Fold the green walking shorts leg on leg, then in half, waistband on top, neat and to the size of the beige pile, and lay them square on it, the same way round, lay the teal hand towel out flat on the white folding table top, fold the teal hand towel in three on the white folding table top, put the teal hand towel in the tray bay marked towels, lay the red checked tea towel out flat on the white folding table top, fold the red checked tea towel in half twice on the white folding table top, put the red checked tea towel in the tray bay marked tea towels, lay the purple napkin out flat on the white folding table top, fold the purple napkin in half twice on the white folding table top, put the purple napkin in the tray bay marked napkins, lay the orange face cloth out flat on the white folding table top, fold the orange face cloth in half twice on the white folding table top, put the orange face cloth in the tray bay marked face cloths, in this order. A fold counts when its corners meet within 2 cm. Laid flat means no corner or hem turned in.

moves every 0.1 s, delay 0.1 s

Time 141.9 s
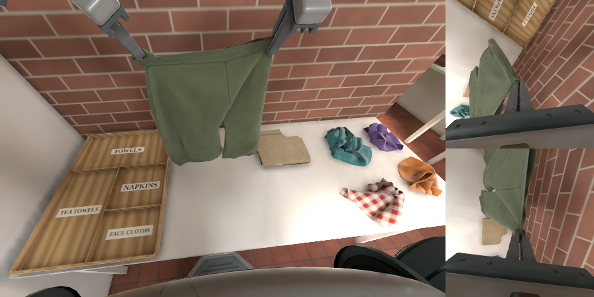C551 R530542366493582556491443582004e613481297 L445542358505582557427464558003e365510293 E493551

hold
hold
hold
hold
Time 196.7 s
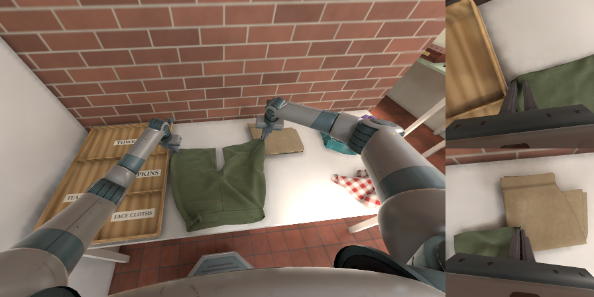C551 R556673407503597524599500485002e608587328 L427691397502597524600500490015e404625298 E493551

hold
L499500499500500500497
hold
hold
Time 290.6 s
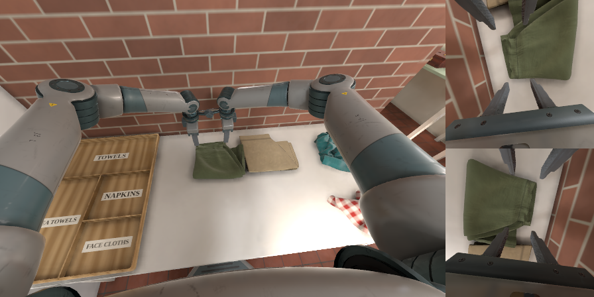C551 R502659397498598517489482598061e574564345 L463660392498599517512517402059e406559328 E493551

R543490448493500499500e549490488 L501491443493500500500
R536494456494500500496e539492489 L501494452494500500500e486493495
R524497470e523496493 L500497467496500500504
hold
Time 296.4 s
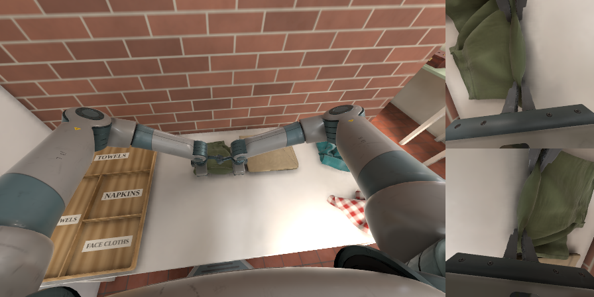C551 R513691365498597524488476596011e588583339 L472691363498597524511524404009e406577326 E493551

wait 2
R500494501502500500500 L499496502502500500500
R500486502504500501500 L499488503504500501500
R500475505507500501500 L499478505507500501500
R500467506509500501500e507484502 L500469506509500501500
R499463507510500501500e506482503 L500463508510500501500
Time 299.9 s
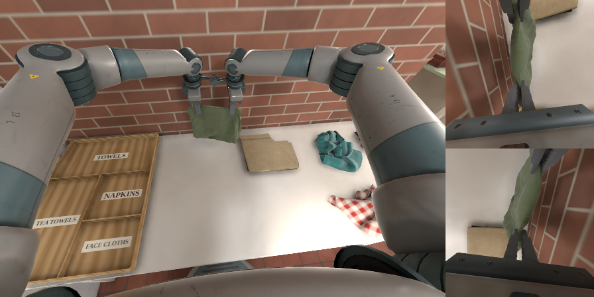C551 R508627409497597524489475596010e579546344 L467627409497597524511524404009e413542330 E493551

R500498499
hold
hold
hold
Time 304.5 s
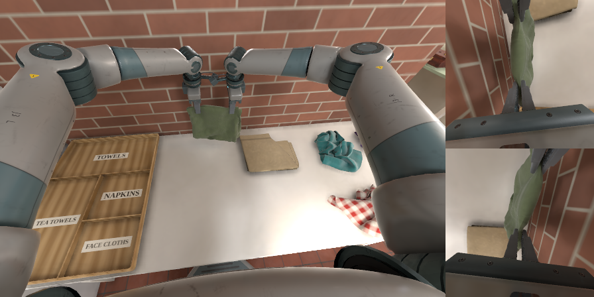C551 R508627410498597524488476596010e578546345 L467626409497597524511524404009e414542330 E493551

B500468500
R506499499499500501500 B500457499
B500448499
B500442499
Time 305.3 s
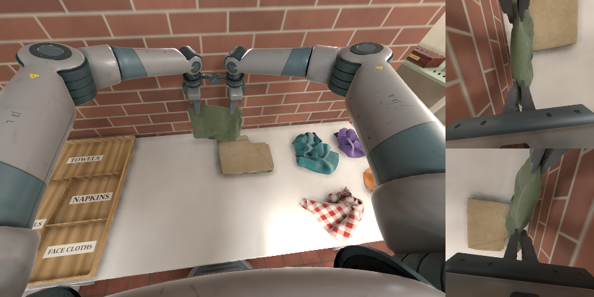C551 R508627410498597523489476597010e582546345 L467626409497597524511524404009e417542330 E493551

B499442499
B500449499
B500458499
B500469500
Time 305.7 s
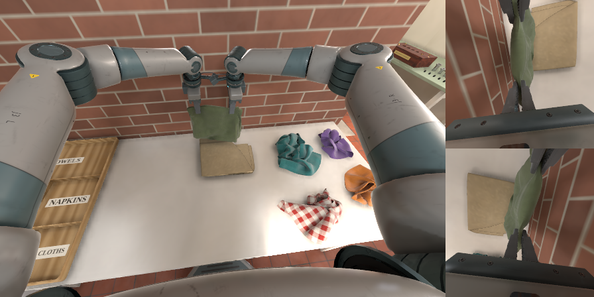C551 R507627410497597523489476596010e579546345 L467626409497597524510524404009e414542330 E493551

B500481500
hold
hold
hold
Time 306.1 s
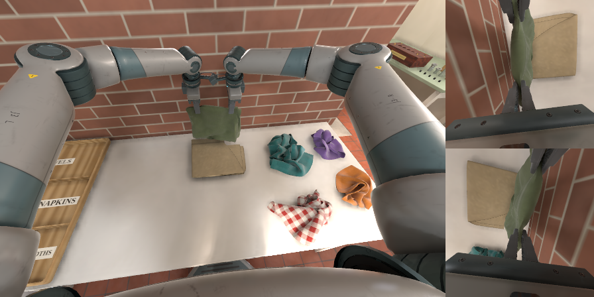C551 R507627409497597523489476597010e576546344 L466626409497597524511524404009e411542329 E493551

hold
hold
hold
hold
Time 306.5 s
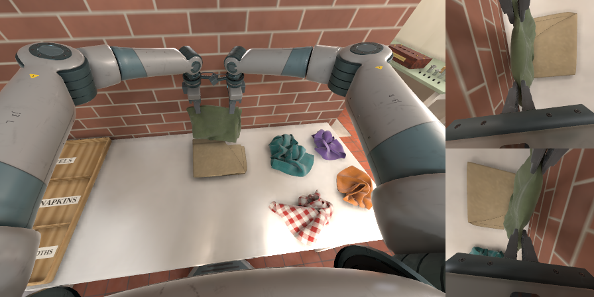C551 R508627410498597523488476597010e578546345 L467626409497597524511524404009e414542330 E493551

hold
hold
hold
hold
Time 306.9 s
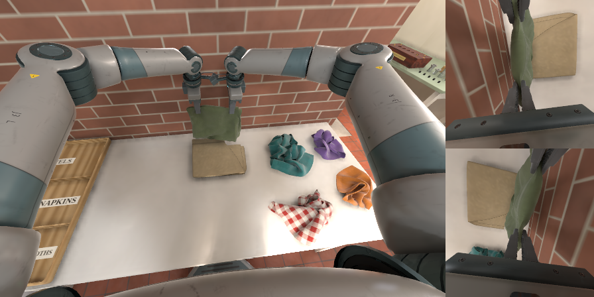C551 R508627410498597523489476597010e578546345 L467626409497597524511524404009e413542330 E493551

hold
hold
hold
R499498502 L499499501
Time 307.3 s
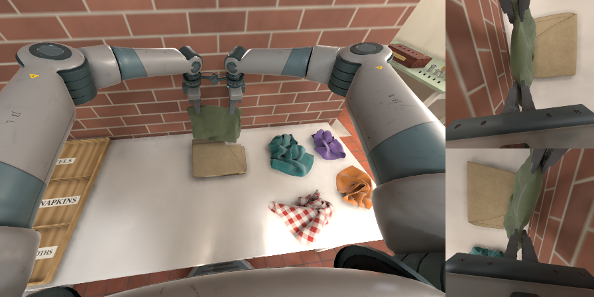C551 R508627410498597523489476597010e578546345 L467626409497597524511524404009e413542330 E493551

R498498506501500500500 L498499504501500500500
R497498510502500500500 L497500507502499500500
R496498514 L496500509
R495498516503500500500 L496500510502499500500
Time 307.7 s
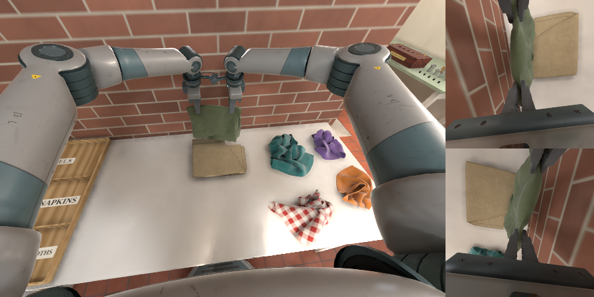C551 R508627411498597524489476596010e577547345 L467626411497597525511525404009e414543330 E493551

R494498517503500501500 L496500510502499500500
R495498515 L497501509
R497498511 L497501507502500500500
R498498506502500500500 L498500504
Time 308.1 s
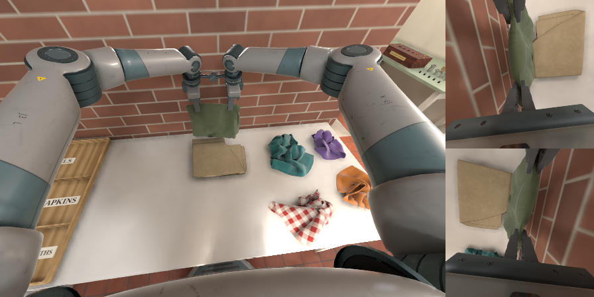C551 R506626417497596526489474596010e573548345 L466627414497596526512527404009e416544330 E493551

hold
hold
hold
hold
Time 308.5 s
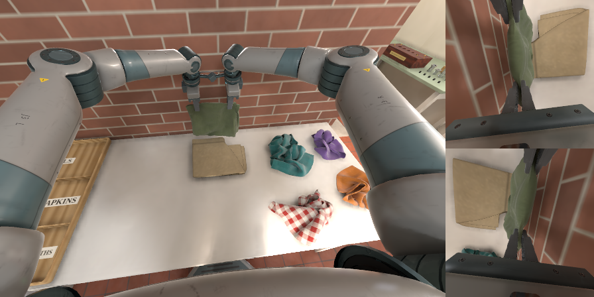C551 R506626419497596528489472595010e573548346 L465627415497596527511528405009e416545330 E493551

hold
hold
hold
hold
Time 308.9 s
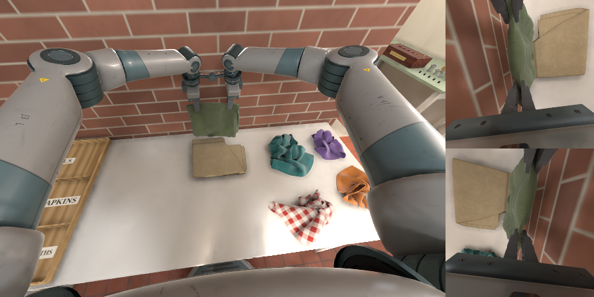C551 R506626419497596528489472595010e573548346 L465627416497596527511528405009e416545330 E493551

hold
hold
hold
hold
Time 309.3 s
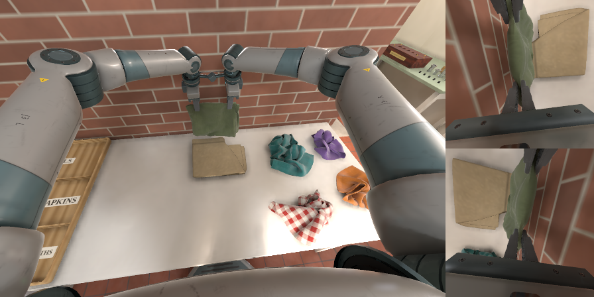C551 R506626419497596528489472595010e573548346 L465627416497596527511528405009e416545330 E493551

hold
R500499498 L500499498
R500504496 L500503497501500501500
R501510494502500500500 L501509494502500501500
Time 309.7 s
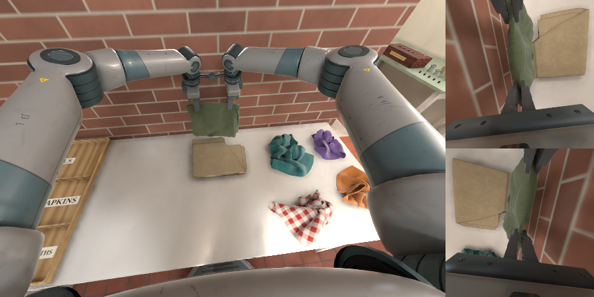C551 R506626419497596528489472595010e573548346 L465627416497596527511528405009e416545330 E493551

R501517490503499501500 L501516490504500501500
R502522487505499501500 L500521486505500500500
R502524484505500501500e511511498 L501523482505500500500e489507498
R502524483505500501500 L501524480505500500500
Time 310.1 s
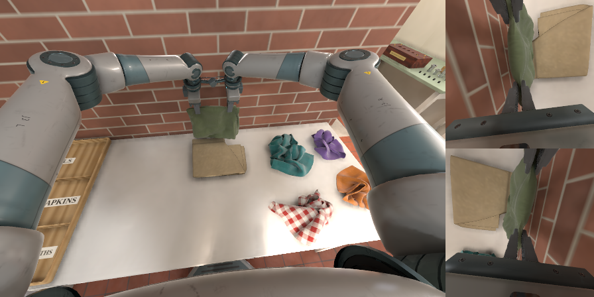C551 R506631417496595530489470595010e575550345 L466632414496595530511531405009e414546330 E493551

R501523481505500501500 L501524478505500500500
R500524481505500501500 L501525478505500500500
R501524480505500500500 L501525479505500500500
R501524480504500500500 L502525480504500501500
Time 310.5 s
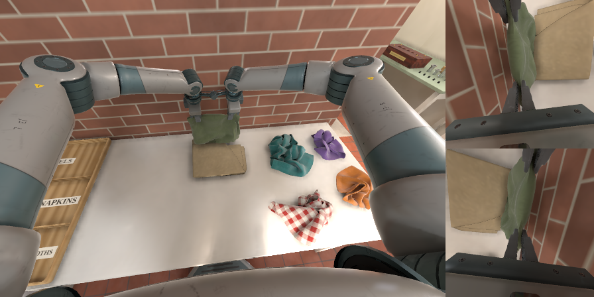C551 R506640411496593536489463592010e581555344 L466641407496593536511537408009e408549329 E493551

R502524479504500500500 L502524480504500501500
R503524478504500501500 L502523479504500500500
R503524477504500501500 L502522478505500500500e496511499
R502525477504500501500e507515497 L501522478505500500500
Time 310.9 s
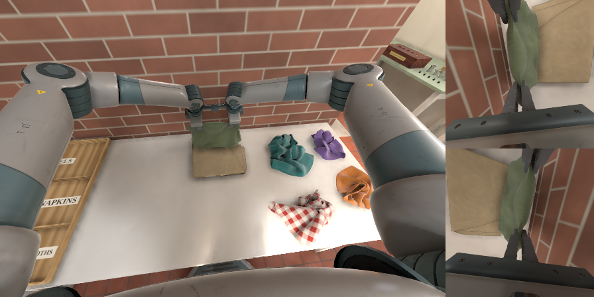C551 R507647406496592540489460591010e583558344 L467648402495592540511540409009e407551329 E493551

R501524477504500501500 L502522478505500501500
R502523477505500500500 L502523478504500501500
R502522477505500500500 L503523477504500500500
R502522477505500500500 L503523476504500500500
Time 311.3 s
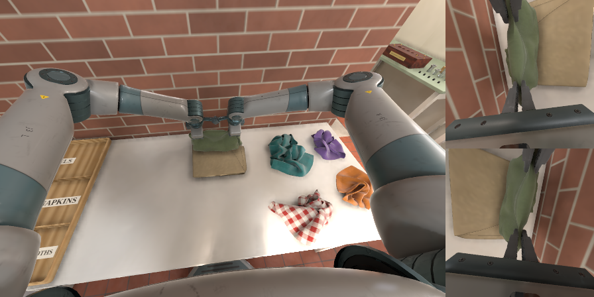C551 R508655399495590544490456589010e586562343 L467655396494589544511545411009e406554328 E493551

R502521477504499501500 L503522475505500500500
R501522476504499501500 L503521475505500501500
R502520476504500501500 L503521475505500501500
R503520475504500500500 L504521475504500501500
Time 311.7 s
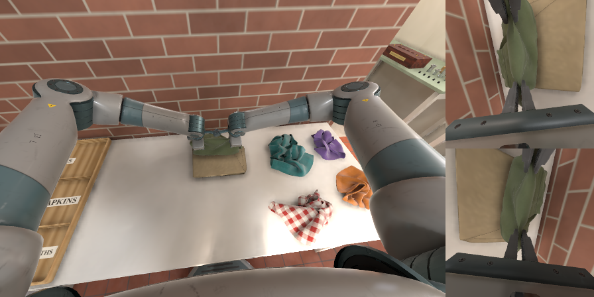C551 R508663392494587549490451586009e588570341 L468664388494587549510549414009e404562328 E493551

R504520476505500500500 L503521475504500500500
R504522476505500500500 L503521475504500500500
R503522476505500501500e502521495 L503521476505500500500e502522498
R503521475504500501500 L504521476505500500500
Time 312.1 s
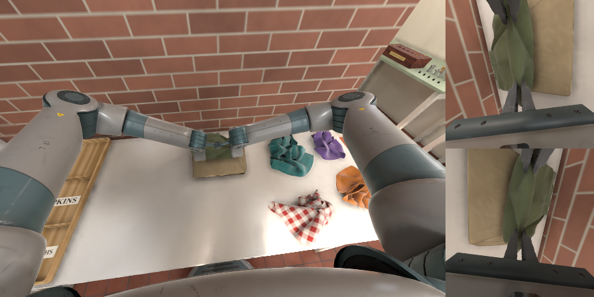C551 R509669385494585552490447584009e590575340 L469670381494585552510552415009e404567327 E493551

R503521476504500501500 L505522477505500501500
R504521476503500500500 L505522477
R504522477 L504522477
R504521477 L502522477501500500500
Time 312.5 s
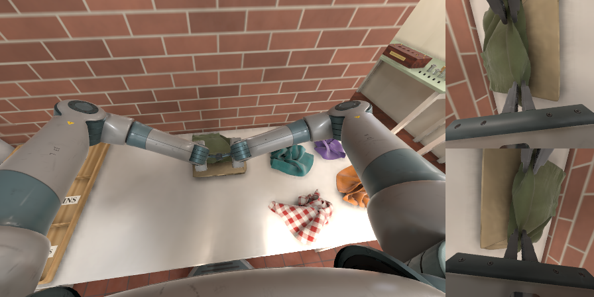C551 R511675378493583556490443582009e591581338 L471676374493582556510557418009e405573326 E493551

R503518480 L502518479
R503515483 L501514482
R501510488 L500509488
hold
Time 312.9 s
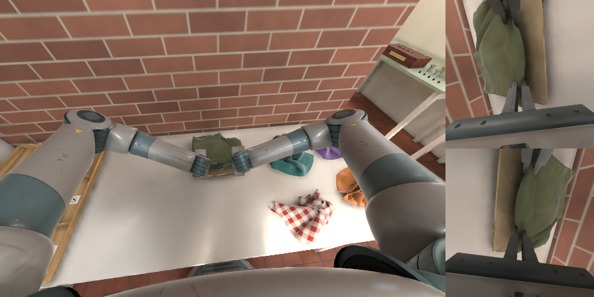C551 R511681372493582557490442581009e591586336 L471681369493581558510558419009e406579325 E493551

R501504495
hold
hold
hold
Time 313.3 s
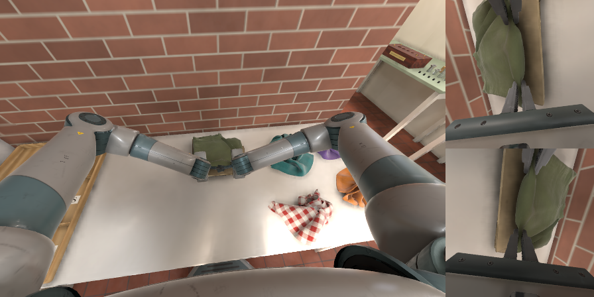C551 R511682371493581558490441581010e591588336 L472682368493581559510559420009e406580325 E493551

hold
R501500496 L498502495497500500515
R500497496497500499515 L498499495496500500500
R500493496495500499500 L498496493494500500500e500489502
R499490497494500499525 L498493492494500500518e499486503
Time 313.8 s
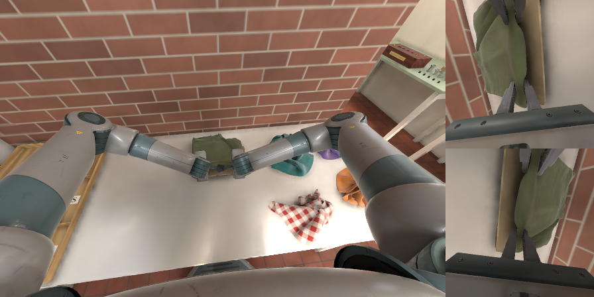C551 R511682371493582557490442581024e591588336 L471682367493582558510558419023e405580325 E493551

R500488495494500499500 L499489492493500500500
R500489490493500499505 L500489488493500499505
R501485485494500499500 L501485485494500499500
R502484478495500499503 L501484479495500499503
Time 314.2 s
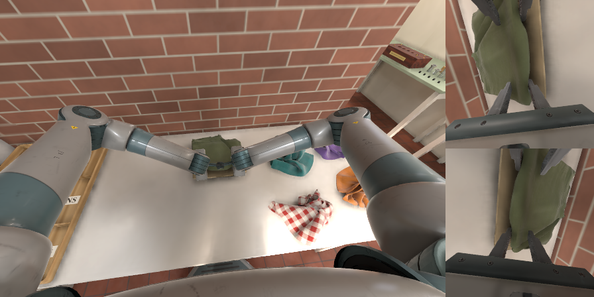C551 R512679369494586551490448585045e592584336 L471679365494585552510552415045e405576326 E493551

R502483472e504490502 L503483472496500500500
R503483469497500500504e504490501 L503482469496500500504
R503480474494500500500e504485502 L503480473494500500500
R504476482491500499503 L499477482491500499503
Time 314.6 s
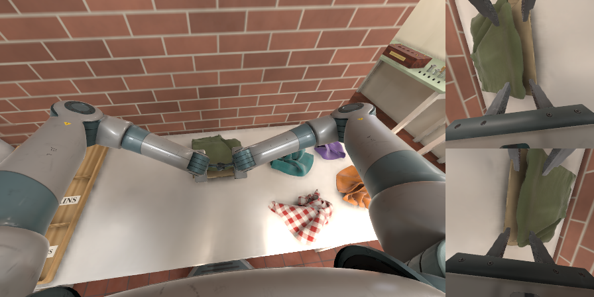C551 R513674361494588548489452587052e593581337 L472674357494588548510548413052e403572326 E493551

R507471494487500498500 L493472492488500499500
R511466503484500497503 L486467500484500498503
R517461515483500497500 L478460508482500498500
R521457523482500498500 L473456514482500497500
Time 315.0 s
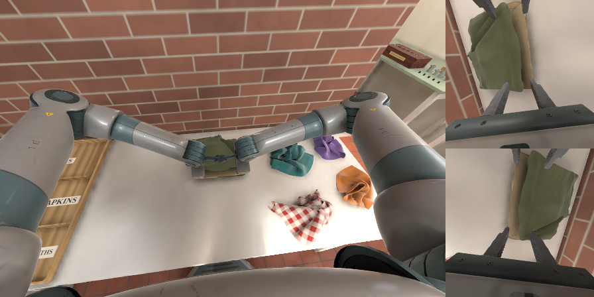C551 R515666359496593536488464593058e596573338 L470666354495593536511536407058e400564326 E493551

R521459525484500499500 L474458517484500497500
R519464524487501499500e511475497 L478464518487500498500e483468492
R512475516492500500500e505479499 L486476513e492479496
R507486509495500500505 L492487507496500499505
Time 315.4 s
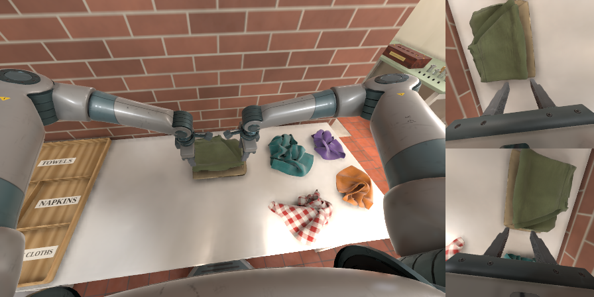C551 R522654367498598520488480597058e601560337 L462654360498598520512520403058e391552323 E493551

R502494503498500500500 L497495502
R500498500499500500497
L499499499500500500497
L500499499
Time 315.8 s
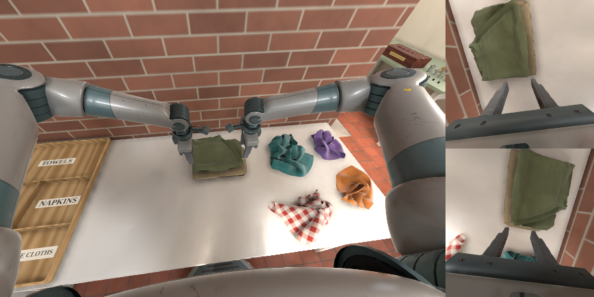C551 R523652368498599517488483598061e602557337 L461652361498598517512517402063e390549322 E493551

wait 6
L500500499
hold
hold
R494510500499503500488 L505510502498497500488
R488522502497506500467 L512522505496493499468
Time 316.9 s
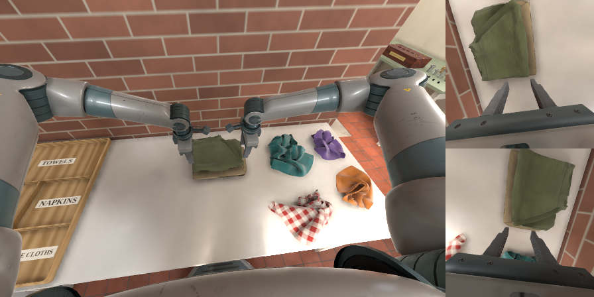C551 R522652368498599517488483598061e602557337 L461652361498598517512517402060e390549322 E493551

R481535503494510500500 L519535507493489499500
R479543503491513500460 L523542508492487498481
R478544501490515500460 L524544507491485498500
R481542499490515500460 L523542504491485497491e532537509
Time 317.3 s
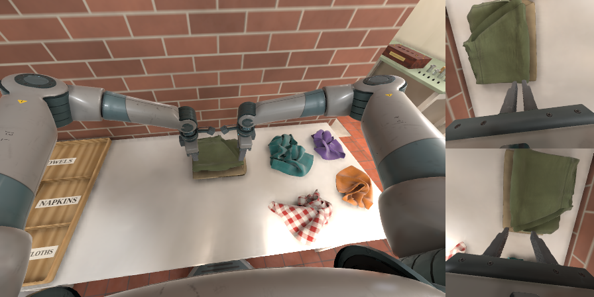C551 R518661370499599511497489599061e595563340 L466661363498599511521511403009e397556326 E493551

R484538498492513500460e471528505 L517537501492487498500
R488535498494510500480 L511534499494490498500
R492530498497506500500 L506530498
R494526497 L503527497
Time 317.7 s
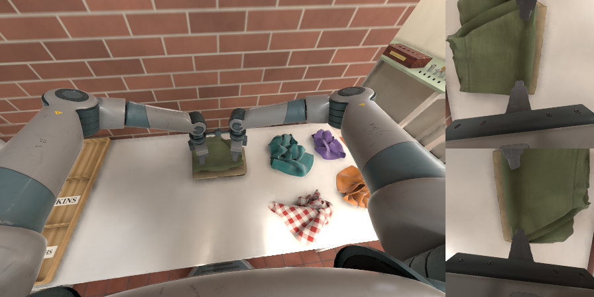C551 R513673369500600501511499599000e586572341 L472673364499600501535501406000e406566328 E493551

R496520496 L501520496
R498515494 L500515494
R499510490 L500509491
R501506486 L500506487
